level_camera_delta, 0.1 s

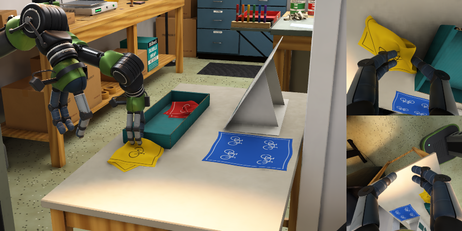R -224 375 981, 0 100 0, -74 0 67, 31, tips 0 -25 145, 12 23 147, -12 24 147. L -118 572 1402, 2 99 -15, 21 14 97, 30, tips 0 24 146, 12 -23 146, -12 -23 147. Base. Camera 621, 0 34 94, 100 1 0

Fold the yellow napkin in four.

R500500500500500500501t500500500i500500500m500500500 L500497500500500500501t500499500i500500500m500500500 B500500500
